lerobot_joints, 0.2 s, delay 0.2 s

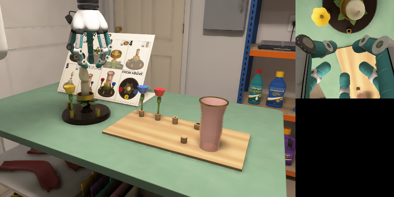R joints -10 36 104 2 39 80, 590 97 204, 3 2 -100, 32 -95 -2, 49, tips 0 -32 146, 31 -10 147, 19 26 147, -19 26 147, -31 -10 147. Torso joints 830. Base. Camera -17 -339 338, 87 36 -33, 38 -92 1
{"j1.pos": -9.7, "j2.pos": 36.0, "j3.pos": 103.7, "j4.pos": 1.9, "j5.pos": 38.5, "j6.pos": 79.8, "grip.pos": 31, "thumb_x.pos": 0.0, "thumb_y.pos": -32.5, "thumb_z.pos": 146.4, "index_x.pos": 30.9, "index_y.pos": -10.3, "index_z.pos": 146.6, "middle_x.pos": 19.4, "middle_y.pos": 26.1, "middle_z.pos": 146.9, "ring_x.pos": -18.9, "ring_y.pos": 26.1, "ring_z.pos": 146.5, "little_x.pos": -30.6, "little_y.pos": -9.8, "little_z.pos": 147.0, "t1.pos": 830.0, "forward.pos": 0.0, "left.pos": 0.0, "turn_left.pos": 0.0}

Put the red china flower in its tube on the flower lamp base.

{"j1.pos": -0.1, "j2.pos": 42.2, "j3.pos": 95.3, "j4.pos": 0.9, "j5.pos": 41.5, "j6.pos": 65.2, "grip.pos": 31, "thumb_x.pos": 0.0, "thumb_y.pos": -32.5, "thumb_z.pos": 146.4, "index_x.pos": 31.2, "index_y.pos": -10.3, "index_z.pos": 146.4, "middle_x.pos": 19.5, "middle_y.pos": 26.1, "middle_z.pos": 146.9, "ring_x.pos": -18.9, "ring_y.pos": 26.2, "ring_z.pos": 146.5, "little_x.pos": -30.5, "little_y.pos": -9.8, "little_z.pos": 147.0, "t1.pos": 830.0, "forward.pos": 0.0, "left.pos": 0.0, "turn_left.pos": 0.0}
